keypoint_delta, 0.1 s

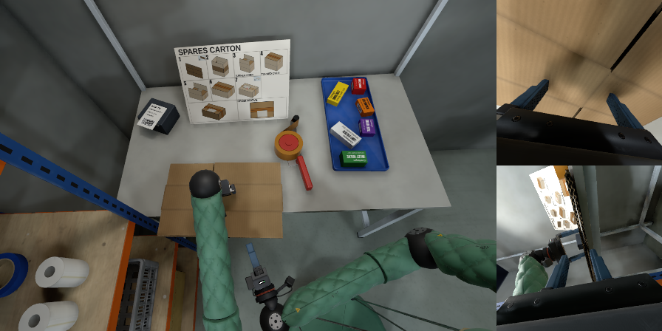R -42 821 103, -34 2 94, 0 100 -2, 40. L -161 818 290, -3 98 22, -98 1 -19, 109. Base. Camera 845, -5 90 44, 100 6 0

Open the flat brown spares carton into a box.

R489512500503497499503497501 L497505499500503497508499501 B500500500
